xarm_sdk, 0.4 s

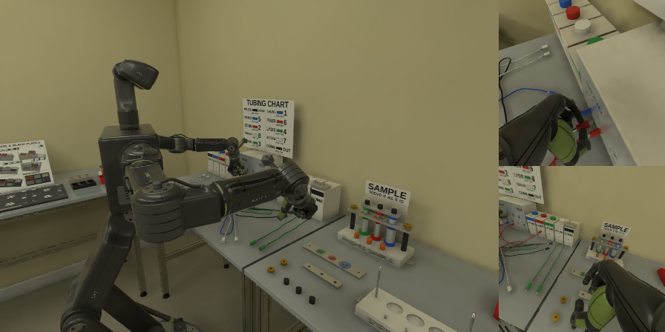R 424 -380 1070, -11 43 -90, 97 26 0, 17, tips 17 25 106, 17 69 108, 7 44 74, -10 41 66, -21 39 60. L 590 382 940, 47 -28 -84, 23 -88 42, 2, tips 18 -34 106, 20 -57 108, 6 -45 63, -10 -43 56, -22 -42 51. Base. Camera 26 -1007 1445, 38 88 -28, 92 -40 -1
right.set_servo_cartesian([423.8, -379.6, 1069.7, 180.0, -26.3, 104.8])
right.set_gripper_position(148)
right.move_thumb(17.2, 24.8, 106.3)
right.move_index(16.9, 69.5, 107.8)
right.move_middle(6.6, 43.6, 74.2)
right.move_ring(-10.0, 40.5, 65.7)
right.move_little(-21.1, 38.8, 59.8)
left.set_servo_cartesian([590.2, 381.8, 939.9, 153.2, -20.2, 24.4])
left.set_gripper_position(18)
left.move_thumb(18.2, -34.1, 106.2)
left.move_index(19.5, -57.0, 108.3)
left.move_middle(6.4, -45.2, 62.6)
left.move_ring(-10.1, -43.1, 55.7)
left.move_little(-22.0, -42.1, 51.2)
base.move(0.0, 0.0, 0.0)

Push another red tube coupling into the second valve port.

right.set_servo_cartesian([423.9, -379.6, 1069.7, 180.0, -26.3, 104.8])
right.set_gripper_position(151)
right.move_thumb(16.9, 24.4, 106.8)
right.move_index(17.1, 70.2, 107.3)
right.move_middle(6.6, 43.6, 74.3)
right.move_ring(-10.0, 40.5, 64.8)
right.move_little(-20.8, 38.7, 59.9)
left.set_servo_cartesian([600.1, 384.7, 938.6, 153.2, -20.8, 23.9])
left.set_gripper_position(0)
left.move_thumb(18.3, -42.0, 102.2)
left.move_index(20.5, -49.0, 103.3)
left.move_middle(6.5, -45.3, 62.5)
left.move_ring(-10.2, -43.3, 55.4)
left.move_little(-21.6, -42.1, 51.3)
